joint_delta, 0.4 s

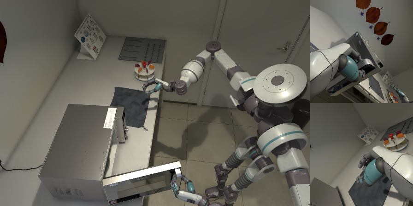R joints 115 87 -114 131 6 -71 173, 653 -484 222, 92 17 -34, 18 -98 0, 30, tips 21 33 153, 34 84 155, 9 84 155. L joints 47 80 -48 124 16 6 146, 599 205 223, 10 -99 -8, -99 -10 0, 1, tips 21 -45 151, 33 -69 153, 8 -63 150. Torso joints 538. Base. Camera 858 754 1439, -15 -66 -73, -98 20 2

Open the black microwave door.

R499501499499499501500501t500500500m500499500 L618524387403361679654499t501482493i498512496m500505498 B500500500
